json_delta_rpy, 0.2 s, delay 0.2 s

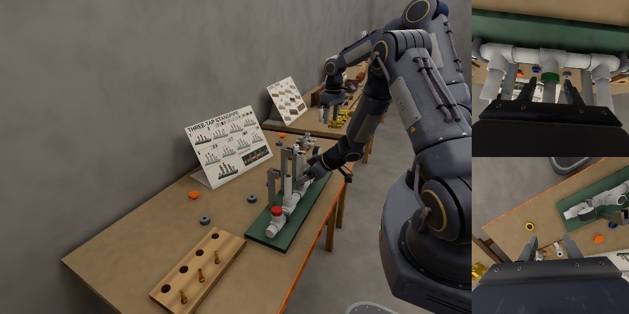R 445 -430 241, 0 0 -100, 36 93 0, 52. L 459 -116 109, 71 -1 -71, 0 100 -1, 55. Base. Camera 182 667 628, 53 -72 -45, -83 -55 -9

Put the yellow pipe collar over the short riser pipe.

{"right": {"position": {"x": 0.1, "y": -31.1, "z": -31.9}, "rotation": {"roll": 0.1, "pitch": 0.0, "yaw": 1.7}, "grip": 0.58}, "left": {"position": {"x": -19.8, "y": 20.0, "z": 25.8}, "rotation": {"roll": 0.2, "pitch": 3.1, "yaw": 1.9}}}
